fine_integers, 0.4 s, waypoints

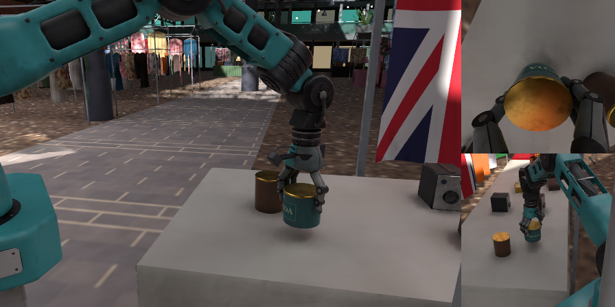R 600 -150 87, 0 0 -100, 0 100 0, 72, tips 0 -44 122, 19 38 123, 0 43 123, -19 39 123. Camera 105 -600 374, 54 79 -27, 83 -56 0
60034,-14972,8730,-13,31391,-20,7224,0,-4405,12170,1934,3798,12305,0,4299,12330,-1934,3875,12306

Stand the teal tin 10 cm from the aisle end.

52871,-2581,9546,-13,31418,2,5771,0,-2163,11970,1935,2319,12196,0,3015,12328,-1935,2502,12207
